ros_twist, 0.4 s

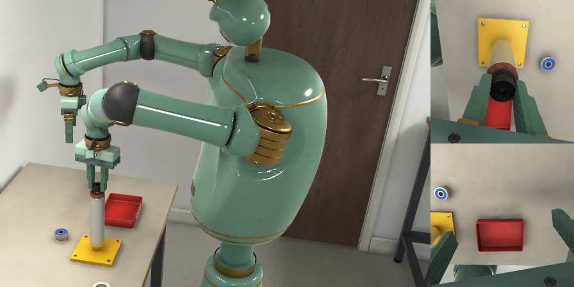R 493 -279 273, 0 0 -100, 0 -100 0, 110. L 403 -35 224, 0 0 -100, 91 -41 0, 25. Base. Camera 349 1385 1056, -16 -89 -43, -99 13 9

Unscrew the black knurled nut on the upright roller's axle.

right_twist: {linear: {x: 0.000, y: 0.000, z: 0.000}, angular: {x: 0.00, y: 0.00, z: 0.00}}
right_gripper: {position: 0.110}
left_twist: {linear: {x: -0.001, y: -0.002, z: 0.000}, angular: {x: 0.00, y: 0.00, z: 0.01}}
left_gripper: {position: 0.044}
cmd_vel: {linear: {x: 0.000, y: 0.000}, angular: {z: 0.000}}
